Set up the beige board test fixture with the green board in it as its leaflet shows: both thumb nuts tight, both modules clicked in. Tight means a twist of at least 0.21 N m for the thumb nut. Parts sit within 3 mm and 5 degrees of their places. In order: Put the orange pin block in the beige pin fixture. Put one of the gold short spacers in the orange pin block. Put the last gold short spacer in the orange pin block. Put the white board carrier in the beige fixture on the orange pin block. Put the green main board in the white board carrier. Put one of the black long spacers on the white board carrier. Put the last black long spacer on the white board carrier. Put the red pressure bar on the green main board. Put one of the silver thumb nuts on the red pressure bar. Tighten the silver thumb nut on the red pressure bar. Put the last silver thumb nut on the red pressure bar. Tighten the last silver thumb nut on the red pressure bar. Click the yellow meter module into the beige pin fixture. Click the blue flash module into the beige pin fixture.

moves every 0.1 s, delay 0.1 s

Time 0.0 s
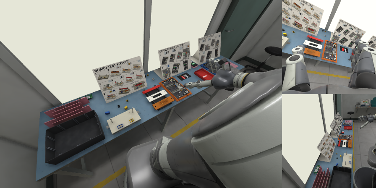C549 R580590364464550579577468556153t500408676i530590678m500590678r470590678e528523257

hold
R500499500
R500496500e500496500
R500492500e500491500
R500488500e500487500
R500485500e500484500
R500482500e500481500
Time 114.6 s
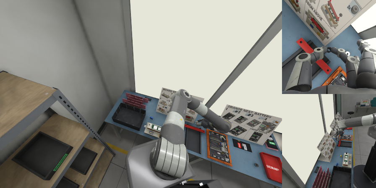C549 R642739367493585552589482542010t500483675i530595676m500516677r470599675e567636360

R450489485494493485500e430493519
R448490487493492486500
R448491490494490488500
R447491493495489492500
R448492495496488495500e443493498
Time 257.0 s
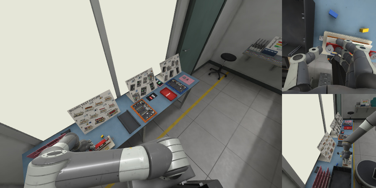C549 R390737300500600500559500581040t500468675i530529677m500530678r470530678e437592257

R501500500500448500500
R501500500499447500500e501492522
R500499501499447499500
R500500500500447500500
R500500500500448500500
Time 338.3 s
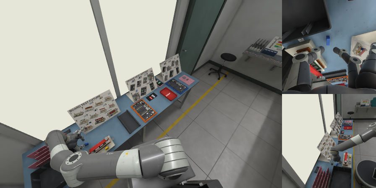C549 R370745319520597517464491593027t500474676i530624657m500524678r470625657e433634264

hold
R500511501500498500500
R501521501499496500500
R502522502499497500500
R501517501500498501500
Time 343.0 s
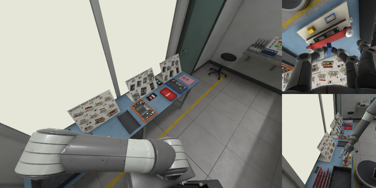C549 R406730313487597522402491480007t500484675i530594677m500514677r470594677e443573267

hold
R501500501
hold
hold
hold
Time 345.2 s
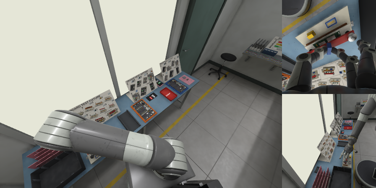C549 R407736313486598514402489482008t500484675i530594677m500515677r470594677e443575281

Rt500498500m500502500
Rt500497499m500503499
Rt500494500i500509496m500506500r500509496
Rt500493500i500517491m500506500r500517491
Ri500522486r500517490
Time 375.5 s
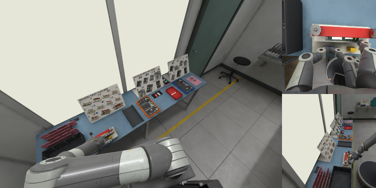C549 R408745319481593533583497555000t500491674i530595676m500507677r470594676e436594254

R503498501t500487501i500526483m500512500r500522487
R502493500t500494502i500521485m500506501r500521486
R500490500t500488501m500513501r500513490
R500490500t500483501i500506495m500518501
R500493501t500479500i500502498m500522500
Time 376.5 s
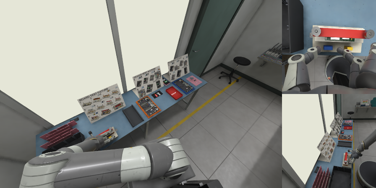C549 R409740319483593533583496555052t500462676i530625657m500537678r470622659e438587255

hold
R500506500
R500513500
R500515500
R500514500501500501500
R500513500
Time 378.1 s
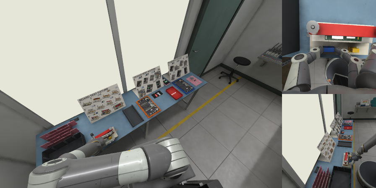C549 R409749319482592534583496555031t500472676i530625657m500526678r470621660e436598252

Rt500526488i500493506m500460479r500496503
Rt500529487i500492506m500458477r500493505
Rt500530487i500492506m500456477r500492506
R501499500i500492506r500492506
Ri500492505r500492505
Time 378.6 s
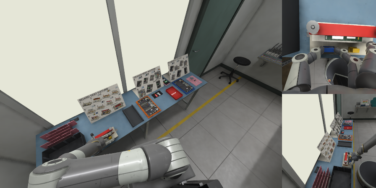C549 R409750319482592533583496555027t500474675i530615665m500524677r470614666e436598252

Ri500492505r500493504
Ri500492505r500495503
Ri500492505r500494504
Ri500493504r500494503
Rr500497502
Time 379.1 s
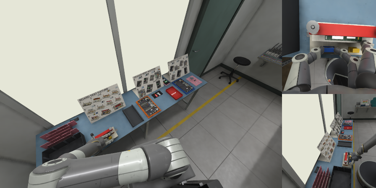C549 R409750319482592533583496555027t500474675i530603673m500524677r470604672e436598252

hold
Rt500528487i500498501r500498500
Rt500528488r500500499
Rm500460479r500499500
Rt500527488i500499500r500496502
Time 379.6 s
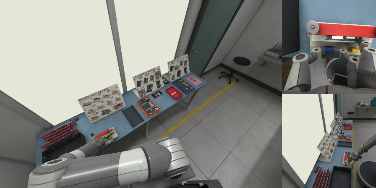C549 R409749319482592534583496555020t500477674i530598675m500520676r470599675e436598252

hold
hold
R500499500t500526489i500498501m500461480
hold
R500498500
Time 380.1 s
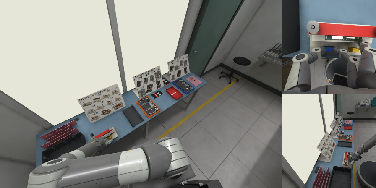C549 R409749319482592534583496555021t500477674i530596676m500521677r470595676e436598252

Rm500462480
Rt500525489m500463481
Rt500524490
Rm500463482
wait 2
R500499501t500523490m500464482
R500498501t500523491m500465483
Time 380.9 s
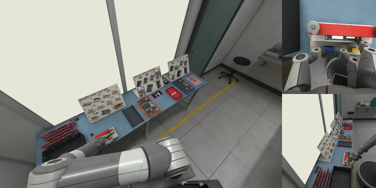C549 R409749319482592534583496555023t500476675i530595677m500522677r470595676e436597252

Rt500522491
hold
hold
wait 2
R501501500t500525489m500462481
R501503500
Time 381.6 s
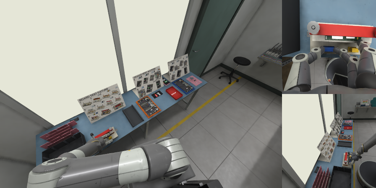C549 R409749319482593533583496555026t500474676i530595677m500524678r470595676e436597253

R501504500t500527488m500460479
R500505500t500522492m500468486
Rt500507498m500488497
R501504501t500499500m500500501
Rt500497500m500501500
Rt500497500m500502500
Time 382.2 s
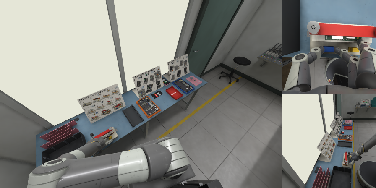C549 R408749319482592534583496555029t500473675i530595677m500525678r470595676e436598252

Rt500494500i500507497m500506499r500507497
Rt500494500i500517491m500507500r500517491
Ri500521487r500521487
Ri500518487r500517488
Ri500511491r500513490
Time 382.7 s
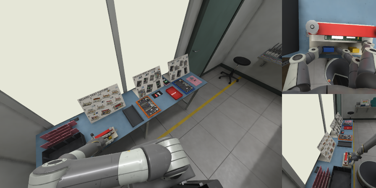C549 R409750319482592534583496555043t500466676i530610669m500532678r470610669e436599252

Ri500509493r500508493
R500499500r500505496
Ri500503497
Rr500502498
Ri500501499
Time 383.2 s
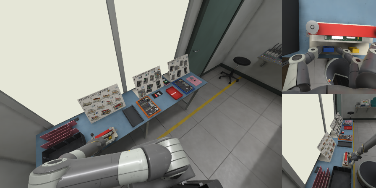C549 R409750319482592534583496555045t500465676i530624658m500533678r470624658e436598252

Ri500505496
Ri500505496
hold
hold
R500487500
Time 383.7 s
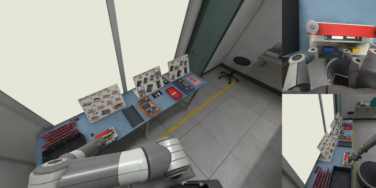C549 R409750319482592534583496555045t500465676i530624657m500533678r470625657e436598252

R500474499t500498500m500502500
R502469498
R503468496t500496500m500504500
R505465492t500493500m500507500
R508462489t500496500m500504500
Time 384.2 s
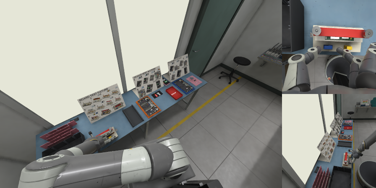C549 R409737318482592533583497555049t500463676i530623658m500535678r470625657e440585253

R509461487t500489500m500510500
R509463487t500496500m500503500
R507472490t500490500m500510500
R505481493
R502491497
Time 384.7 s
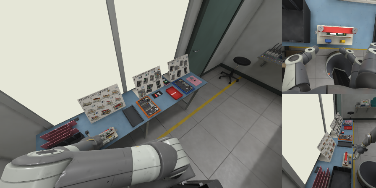C549 R414717312481592533583497555068t500454676i530623658m500545678r470625657e451564252

hold
Rt500498500
R500500500
hold
hold
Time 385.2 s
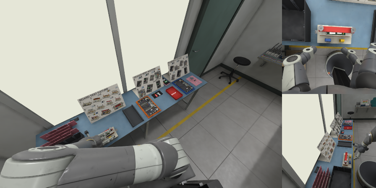C549 R414715311482592534583496555080t500448676i530623658m500550678r470625657e453562253

hold
hold
hold
hold
hold
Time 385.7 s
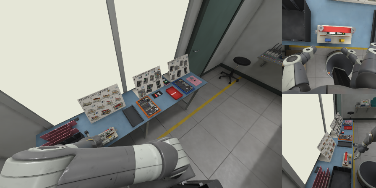C549 R414715311482592534583496555080t500448676i530623658m500550678r470625657e453562253

hold
hold
hold
hold
hold
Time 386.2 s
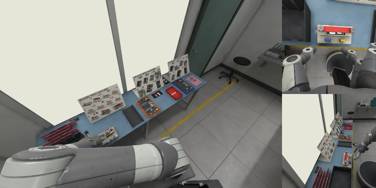C549 R414715311482592534583496555080t500448676i530623658m500550678r470625657e452562253

done
